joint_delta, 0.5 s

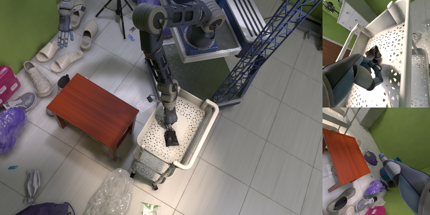R joints 34 90 61 62 -28 42 -74, 830 -98 633, 2 10 -99, 36 93 10, 27, tips 47 87 62, 22 122 80, 4 131 84, -15 119 85. L joints 13 63 -35 127 9 -20 59, 448 486 627, -1 0 -100, 9 -100 0, 0, tips 14 -33 91, 16 -43 92, 6 -37 54, -8 -36 48. Torso joints 416. Camera 794 878 1842, -25 -35 -90, -95 28 16

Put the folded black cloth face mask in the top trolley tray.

R500500500500500500500499i500500500m500500501r500502497 L502489496502495506495500t501495497i501505497m500500500r500501501
